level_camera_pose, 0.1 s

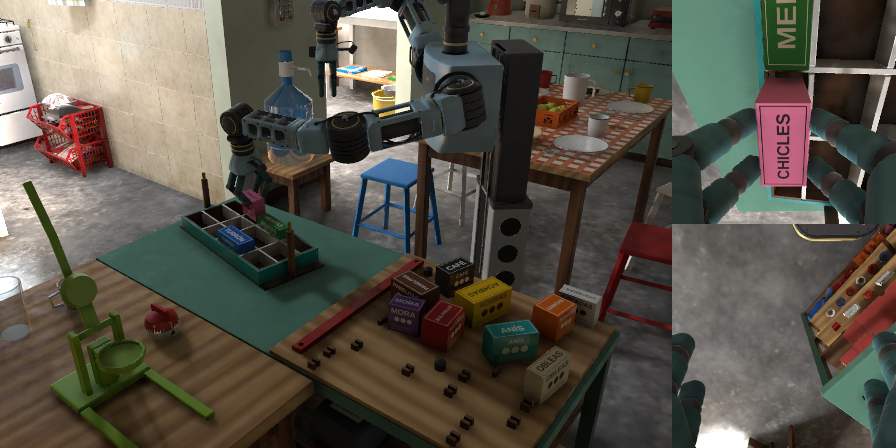R -35 474 1873, 0 100 0, 1 0 -100, 112, tips 19 -66 131, 19 66 131, -19 66 131, -19 -66 131. L -239 665 1501, 5 99 14, -78 13 -61, 27, tips 19 21 130, 19 -22 131, -19 -22 131, -19 22 130. Base. Camera 779, -1 45 89, 100 2 0
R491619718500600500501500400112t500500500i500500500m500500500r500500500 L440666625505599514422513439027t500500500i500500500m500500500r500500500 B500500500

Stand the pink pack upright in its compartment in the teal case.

L440667625505599514422513439012t500485495i500526489m500525489r500476490
